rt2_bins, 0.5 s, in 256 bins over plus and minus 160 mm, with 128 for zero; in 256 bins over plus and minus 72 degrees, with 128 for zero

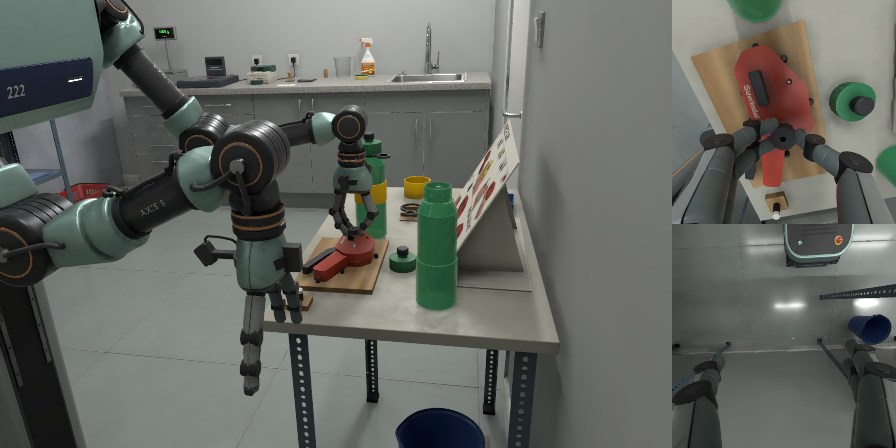R 544 -237 163, 0 0 -100, 0 100 0, 126, tips 0 -75 146, 12 74 147, -12 74 147. L 545 341 87, -1 0 -100, 94 -34 -1, 16, tips 0 18 145, 12 -14 146, -12 -15 146. Base. Camera 755 -786 536, -20 91 -36, 98 20 -5

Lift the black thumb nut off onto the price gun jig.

0 128 128 128 128 128 128 0 128 128 128 128 128 128 128 128 128 136 105 131 128 128 100 253 128 128 128 128 128 128 128 128 128 128 128 128
